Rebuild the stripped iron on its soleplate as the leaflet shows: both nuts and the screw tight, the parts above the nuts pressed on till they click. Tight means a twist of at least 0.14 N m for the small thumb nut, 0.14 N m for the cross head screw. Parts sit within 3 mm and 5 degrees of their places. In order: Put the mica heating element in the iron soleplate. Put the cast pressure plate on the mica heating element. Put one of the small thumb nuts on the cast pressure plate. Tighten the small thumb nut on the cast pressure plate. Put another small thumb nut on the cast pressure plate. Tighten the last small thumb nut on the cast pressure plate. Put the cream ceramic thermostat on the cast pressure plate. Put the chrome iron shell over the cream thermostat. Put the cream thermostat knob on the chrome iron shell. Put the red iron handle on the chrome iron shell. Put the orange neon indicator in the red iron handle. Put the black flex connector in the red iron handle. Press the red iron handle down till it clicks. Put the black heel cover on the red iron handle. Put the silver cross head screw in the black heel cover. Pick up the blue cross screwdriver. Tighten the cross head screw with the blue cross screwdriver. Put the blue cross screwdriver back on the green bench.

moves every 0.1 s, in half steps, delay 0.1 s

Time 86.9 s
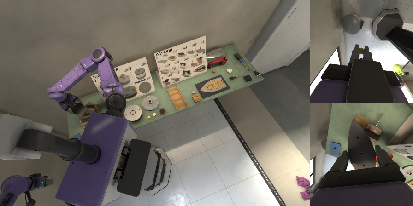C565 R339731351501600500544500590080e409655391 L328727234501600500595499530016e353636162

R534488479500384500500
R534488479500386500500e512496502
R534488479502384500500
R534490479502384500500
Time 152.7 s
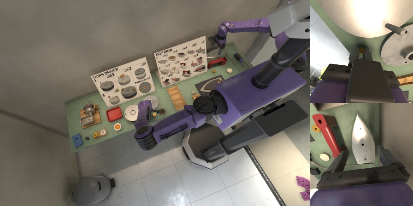C565 R604756492500600502464498593094e661664439 L460776347500600501528499596016e473668284

hold
hold
L500484500
L500468500
L500458500
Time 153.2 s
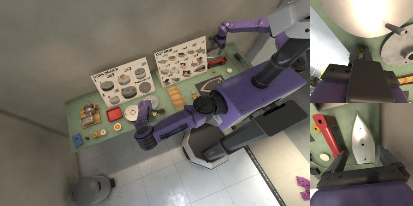C565 R604756492500600502464498593094e661664439 L460776347500600501528499596016e473668283

L502458498
L500468498
L500478500
L500488500
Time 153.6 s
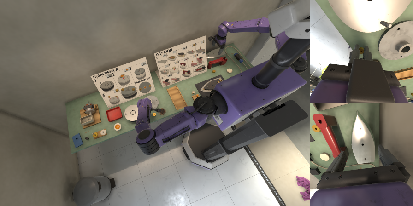C565 R604756492500600502464498593094e661664439 L460769347500600501528499596016e475667279

hold
hold
L500500500
hold
hold
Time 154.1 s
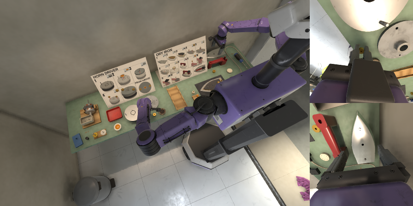C565 R604756492500600502464498593094e661664439 L460767347500600501528499596016e476667278

hold
L526496512
L555490527500502500500
L588488546500504500500
L607490557500506500500
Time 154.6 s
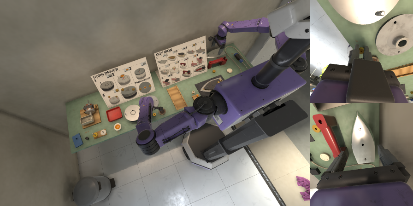C565 R604756492500600502464498593094e661664439 L465766349500600501529499596016e475667279

L620494563500508500500
L626494564500508500500
L628492562500506498500
L628492562500506498500
